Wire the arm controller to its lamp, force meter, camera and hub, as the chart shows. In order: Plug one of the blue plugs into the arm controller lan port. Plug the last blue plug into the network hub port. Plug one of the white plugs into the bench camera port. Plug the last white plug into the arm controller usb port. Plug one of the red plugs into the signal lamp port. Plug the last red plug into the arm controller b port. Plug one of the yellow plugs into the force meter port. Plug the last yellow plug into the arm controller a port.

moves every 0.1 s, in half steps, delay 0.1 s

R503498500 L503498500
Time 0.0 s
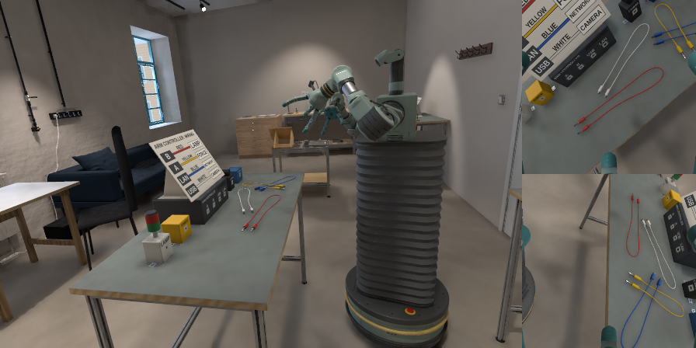C516 R592558678460549423411499545142t500418647i571541647m429541647e655579752 L539535574431560541550498587142t500582647i571459647m429459647e593539494

B502498500
B508493499
B516486499
R500500510 B523478498
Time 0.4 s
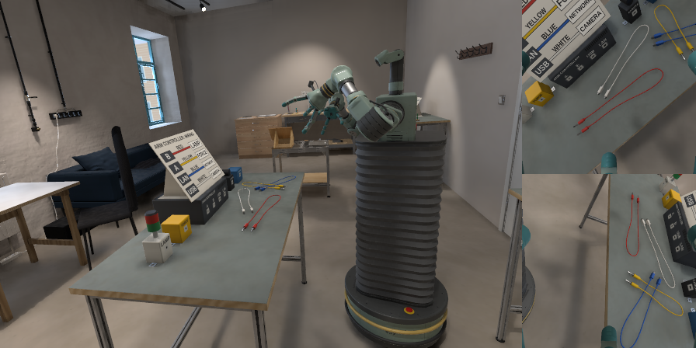C516 R591557679460550423411499546142t500418647i571541647m429541647e654579753 L538535575431560541550498587142t500582647i571459647m429459647e593539495

B530471498
B537466497
B543461496
B546457496
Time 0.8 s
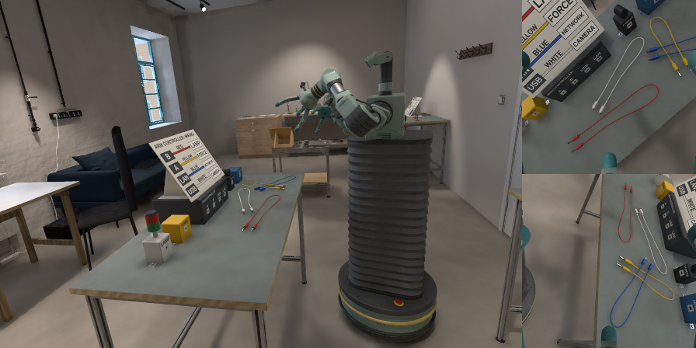C516 R585558698459549423411499546142t500418647i571541647m429541647e650579769 L531535594431560541550499586142t500582647i571459647m429459647e586538511

B549454496
B550453496
B551453496
B550454496
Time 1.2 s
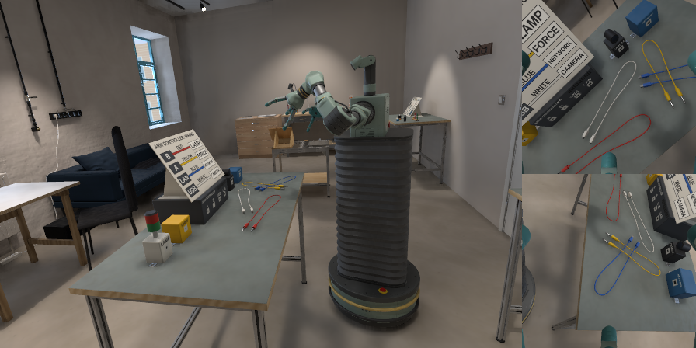C516 R575558725459549424412499547142t500418647i571541647m429541647e641579795 L520535623432560542551498586142t500582647i571459647m429459647e574539538

B548456496
B544459496
B539463497
B533469497
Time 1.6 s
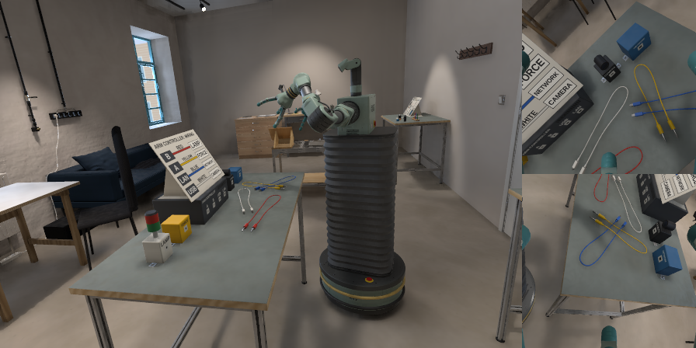C516 R566558752458549424412499548142t500418647i571541647m429541647e632579821 L510535650432560543552498585142t500582647i571459647m429459647e563539564

B527475498
B520482498
B512489499
hold
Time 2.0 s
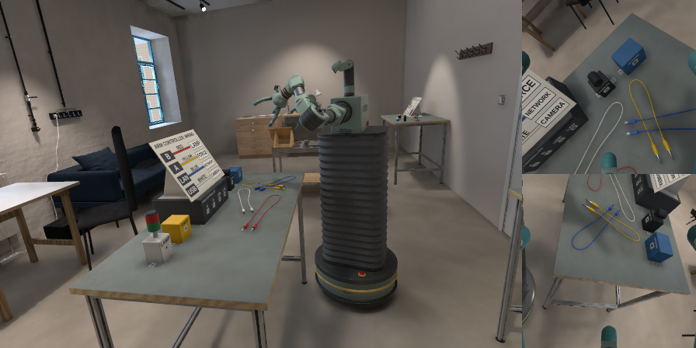C516 R562558766457549424413499549142t500418647i571541647m429541647e628579836 L505535665433560543553499585142t500582647i571459647m429459647e556540580

hold
hold
hold
hold
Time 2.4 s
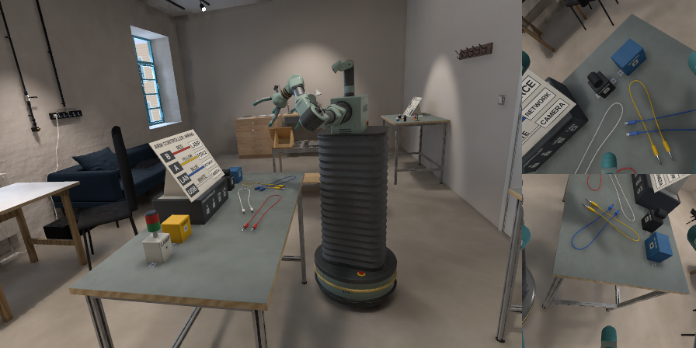C516 R562557765457549424413499549142t500418647i571541647m429541647e627579837 L505535663432560543553498585142t500582647i571459647m429459647e555540582

hold
hold
hold
hold
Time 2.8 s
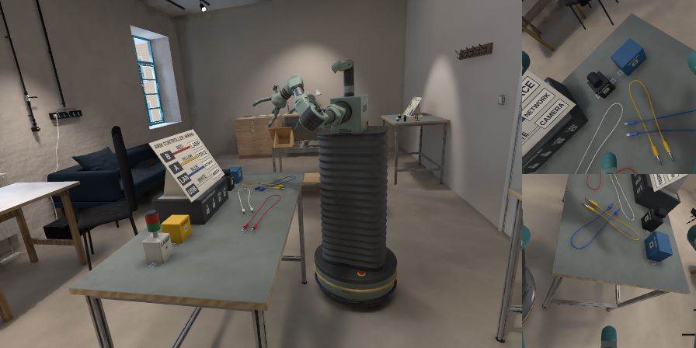C516 R561558766457549424413499549142t500418647i571541647m429541647e627579837 L504536664433560543553498585142t500582647i571459647m429459647e556539582

hold
hold
hold
L502494507504502498500t500498500i498501500m502501500
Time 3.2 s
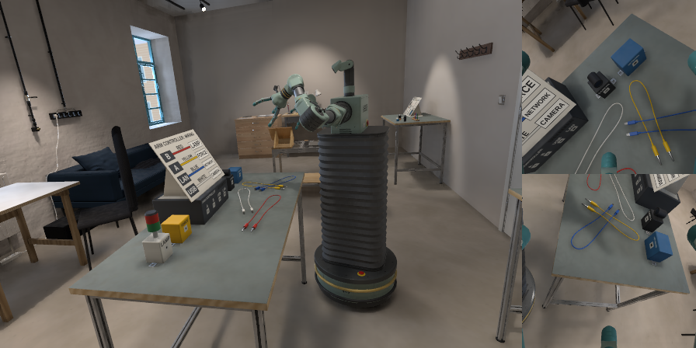C516 R561558765457549424413499549142t500418647i571541647m429541647e627579837 L504535664433560543553498585142t500582647i571459647m429459647e556539582

L503490512511504493500t500490500i491505500m509505500
L500482523521506489500t500488500i490506500m510506500
L497476533531508483500t500489500i490506500m510506500
L493468545542510479500t500492500i491505500m509505500
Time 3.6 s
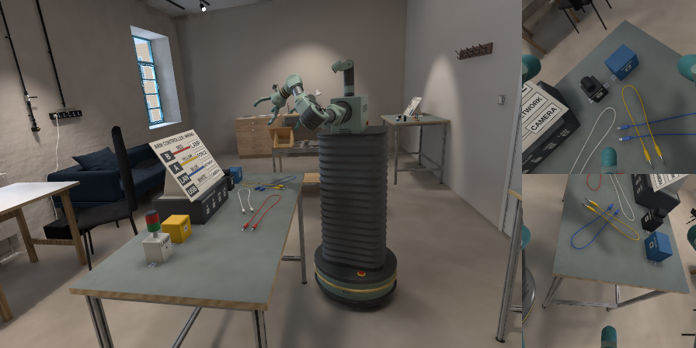C516 R561558766457549424413499549142t500418647i571541647m429541647e627579837 L504534666436559549554490583127t500572647i562464647m438464647e556538581

L489462553551510474500t500494500i490506500m510506500
L485456554556508470500t500495500i490505500m510506500
L482454552559508470500t500495500i490505500m510506500
L477452546562506470500t500493500i490506500m510506500
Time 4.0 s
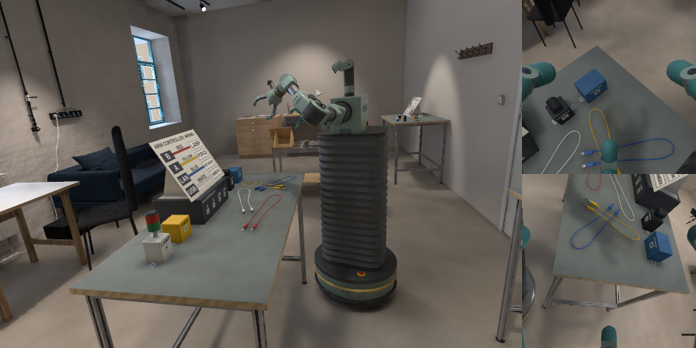C516 R561558766457549424413499549142t500418647i571541647m429541647e627579837 L502528676448552567554459573105t500564647i551470647m449471647e558534581

L474454540563504471500t500492500i490506500m510506500
L468458534565500472500t500492500i490506500m510506500
L465464528564498474500t500492500i490506500m510506500
L461472520564498474500t500491500i490506500m511506500
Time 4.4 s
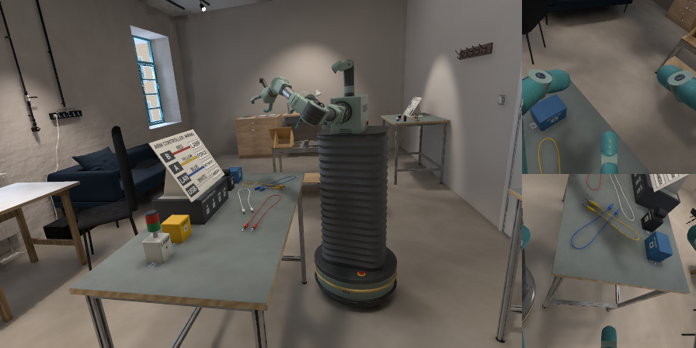C516 R561558766457549424413499549142t500418647i571541647m429541647e627579837 L498520683457533584545428552081t500555647i539477647m461478647e557534581

L456480514564496474500t500491500i489506500m511506500
L452494506563494475500t500489500i495503500m505503500
L450506499564492477500t500488500i495503500m505503500
L449520490564488479500t500488500i497502500
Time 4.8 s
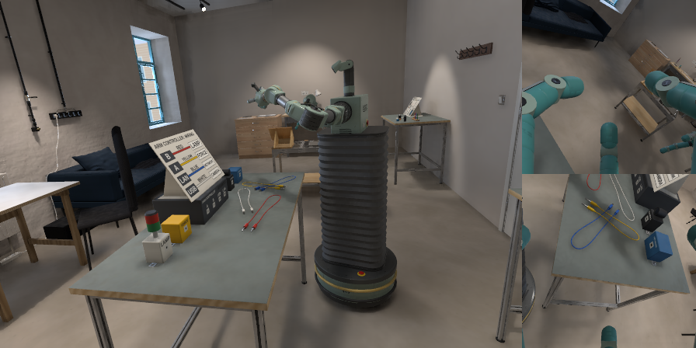C516 R561558766457549424413499549142t500418647i571541647m429541647e627579837 L490517686458508590531408523058t500543647i530483647m471483647e555539582

L448532482563484481500t500497499i494503498m506503498e494586508
L450544473562480483500t500487496i481511493m518510493e503578505
L453550466561474484500t500497499i497502499m503502499e509556502
L455556457558468487500t500488497i489506496m511506496e512532497
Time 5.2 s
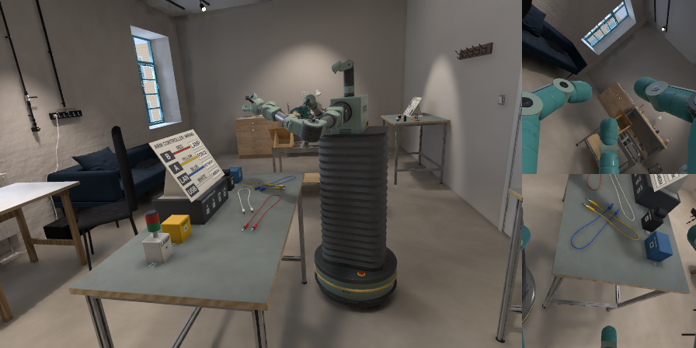C516 R561558766457549424413499549142t500418647i571541647m429541647e627579837 L480522683450481584519402490033t500531645i519489644m481489644e554553583

L458562449554464486500t500502502i509495503m491495503e511528499
L463566443550460488500t500502502e509536502
L465570437547458486500e507552508
L469580433542452482500e505566514
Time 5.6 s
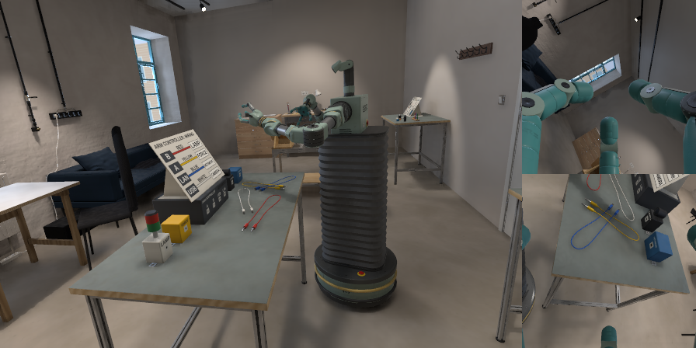C516 R561558766457549424413499549142t500418647i571541647m429541647e627579837 L471532674432463563516408464040t500530646i523487646m477487646e556559583

L470586431539450480500i502499501m498499501e504580521
L476592430536446477500
L480596431531446473500
L488604435528446471500
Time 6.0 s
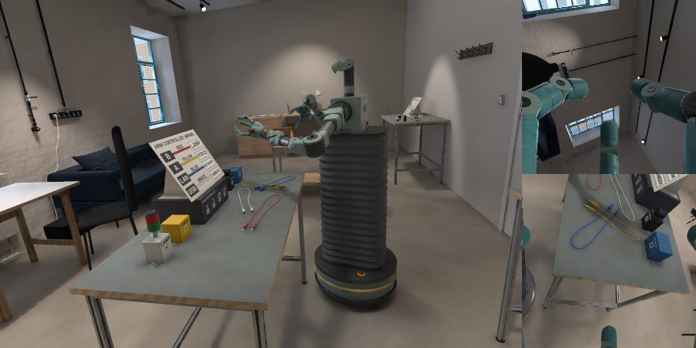C516 R561558766457549424413499549142t500418647i571541647m429541647e627579837 L465547662413462532518416449045t500531647i526485647m474485647e558571585

L497610439524446466500
L505616445521448463500
L511620453519448459500
L521624463515450456500
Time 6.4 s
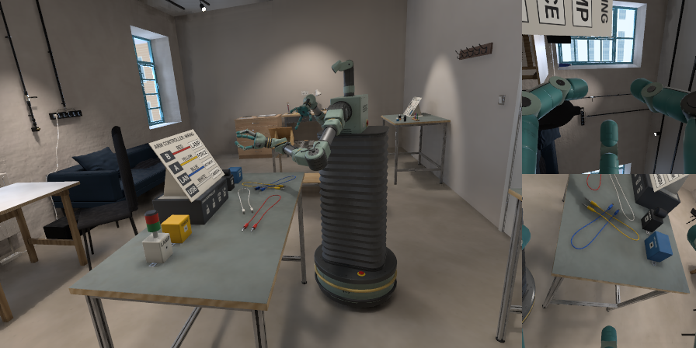C516 R561558766457549424413499549142t500418647i571541647m429541647e627579837 L464566651403478500519420443045t500531647i526485647m474485647e560588592

L529624472510452452500
L541622484505456448500
L549620493504460447500
L558614504499464443500e515586611
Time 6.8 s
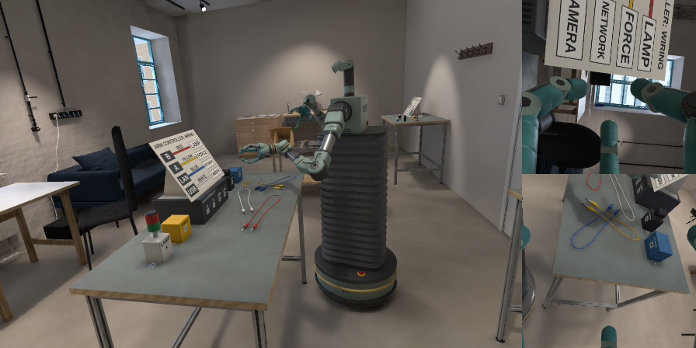C516 R561558766457549424413499549142t500418647i571541647m429541647e627579837 L468588645404505473512419443045t500531647i526485647m474485647e563606605

L564608512496466441500e515580621
L571596523491472440500
L577584532488476437500
L579570542483484438500
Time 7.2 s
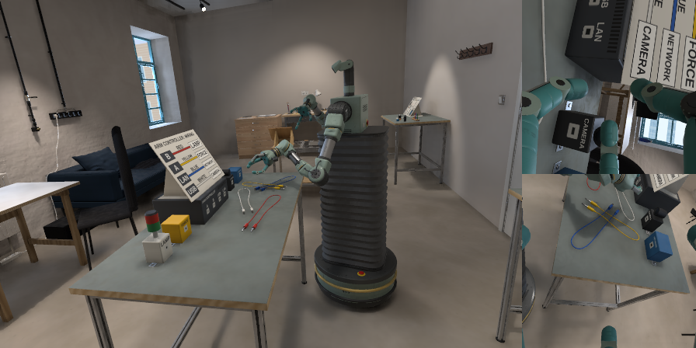C516 R561558766457549424413499549142t500418647i571541647m429541647e627579837 L479607647417535455494416446045t500531647i526485647m474485647e567620624

L578560546480488438500
L571554543479494446500
L560554537482496455500
L541554525486498469500
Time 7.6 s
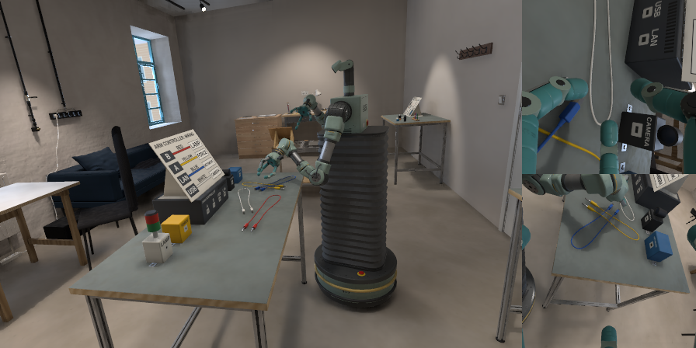C516 R561558766457549424413499549142t500418647i571541647m429541647e627579837 L492619654435554446469417455045t500531647i526485647m474485647e571628646

L529554515490498480500
L516546505
L507534501
L503520500
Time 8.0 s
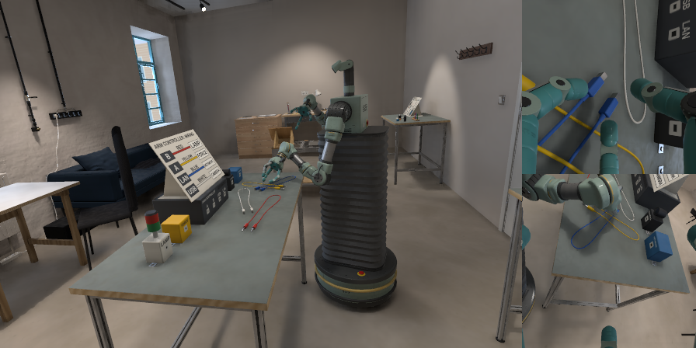C516 R562558766457549424413499549142t500418647i571541647m429541647e627579837 L497627657442558442459418459045t500531647i526485647m474485647e576631652

hold
hold
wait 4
L502496497
L502494497
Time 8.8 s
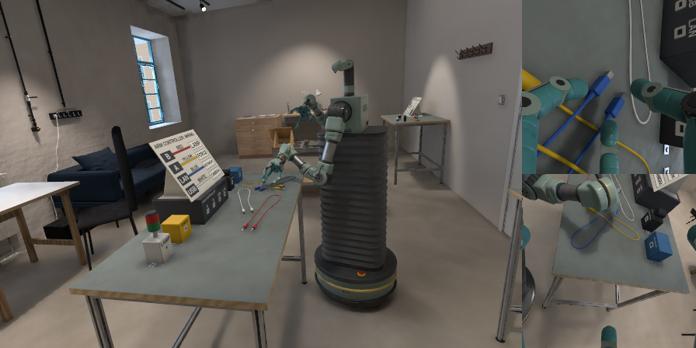C516 R561558766457549424413499549142t500418647i571541647m429541647e627579837 L497629657443558442459418459045t500531647i526485647m474485647e577631651

hold
hold
hold
Lt500495500i496502500m504502500
Lt500491500i493504500m507504500
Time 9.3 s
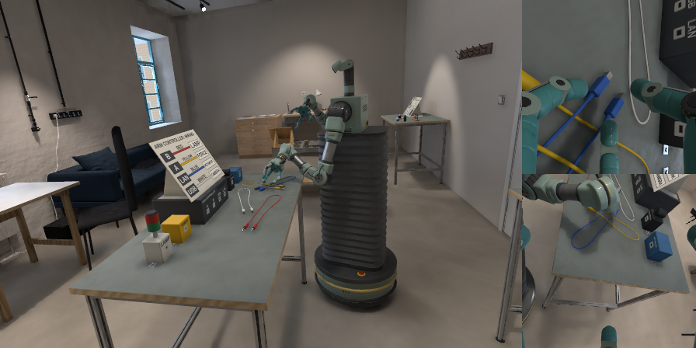C516 R561558766457549424413499549142t500418647i571541647m429541647e627579837 L497629657443558442459418459045t500531647i526485647m474485647e577631651

Lt500491497i489506496m511506496
Lt500497500i497502500m503501500
Lt500497500i497501500m503501500
Lt500488496i486508494m513508494
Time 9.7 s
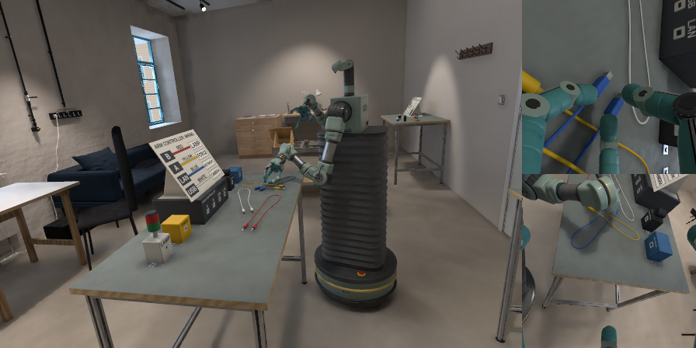C516 R561558766457549424413499549142t500418647i571541647m429541647e627579837 L497629657443558442459418459028t500522646i519489645m481489645e577631651

Lt500498501i499501501m501501501
Lt500494497i492505496m508505496
Lt500487494i484509491m516509491
Lt500503501i504498502m497498502
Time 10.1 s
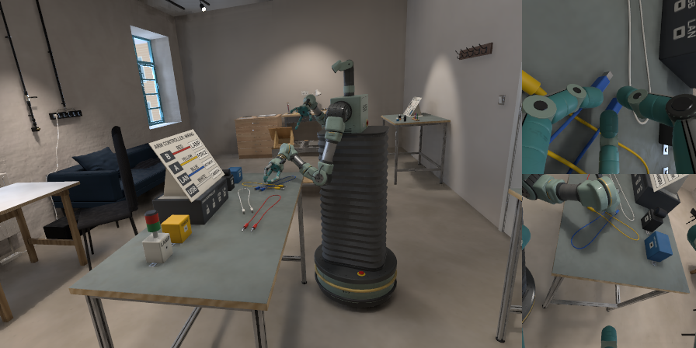C516 R561558766457549424413499549142t500418647i571541647m429541647e627579837 L497629657443558442459418459013t500516644i512493644m488493644e577631651

L500498497
L498502496
L495506493
L489516489m498499501
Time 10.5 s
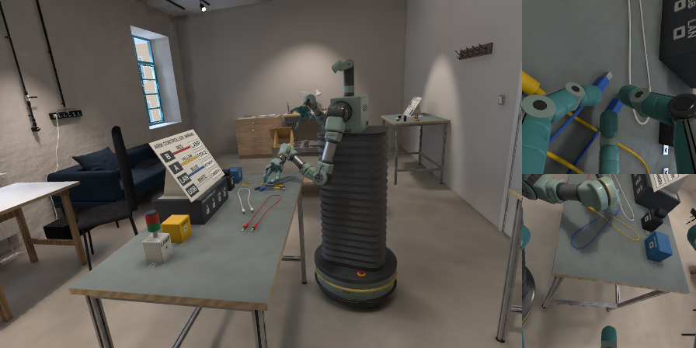C516 R561558766457549424413499549142t500418647i571541647m429541647e627579837 L497629656443558442459418459021t500519646i516491646m485491646e577631651

L481526482501498498500
L476534479501496498500
L474536477
L479534481
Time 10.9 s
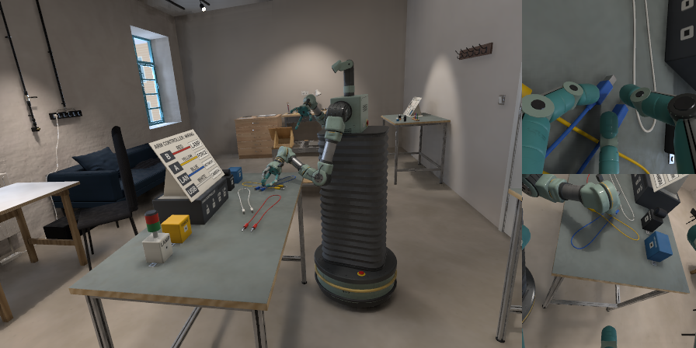C516 R562558766457549424413499549142t500418647i571541647m429541647e627579837 L494634654444558441459419458023t500520646i517491646m484490647e575630648

L485528486502498501500
L493520492
L497512495
L500508497m499498500
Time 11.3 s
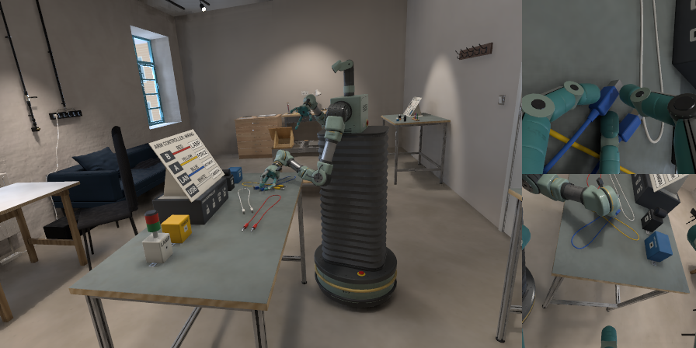C516 R562558766457549424413499549142t500418647i571541647m429541647e627579837 L491638652444558441460419457022t500520646i517492646m484492646e574629645

Li500497501
Lm499496501
Li500495501
Lm498495501
Li501494501
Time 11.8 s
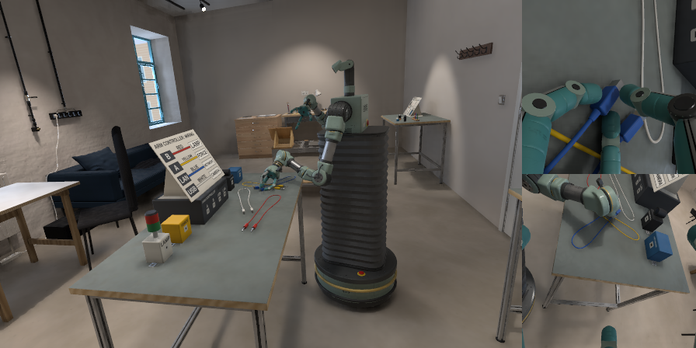C516 R562558766457549424413499549142t500418647i571541647m429541647e627579837 L491639652444558441461419457021t500520646i516493646m484493646e574629644

L500508497t500496500i496499501m503499501
L500510497
L500512497t500496500
Lt500496501i495499501m505499501
Lt500496501i495499501m505499501
